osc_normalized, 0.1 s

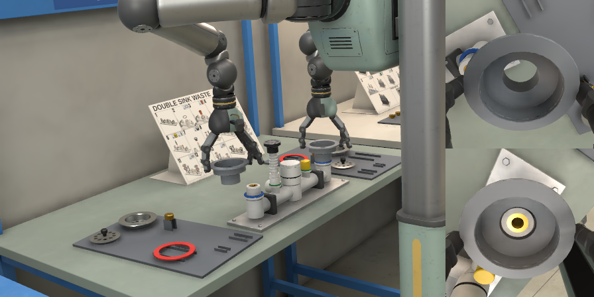R 335 -209 140, 2 0 -100, -83 -56 -1, 99, tips 0 -62 145, 23 77 145, 0 55 147, -23 78 145. L 348 216 191, 1 0 -100, 50 87 0, 98, tips 0 61 145, 23 -78 145, 0 -55 147, -23 -84 143. Base. Camera -707 1397 641, 65 -72 -25, -75 -65 -9

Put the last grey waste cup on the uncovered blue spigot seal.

[0.000, 0.000, 0.000, 0.000, 0.000, 0.000, -0.34, 0.000, 0.000, 0.000, 0.000, 0.000, 0.000, 0.000, 0.000, 0.000, 0.000, 0.000, 0.000, -0.023, -0.115, 0.039, 0.001, 0.002, -0.125, -0.32, 0.000, 0.000, 0.000, 0.000, 0.000, 0.000, 0.000, 0.000, 0.000, 0.000, 0.000, 0.000, 0.000, 0.000, 0.000]
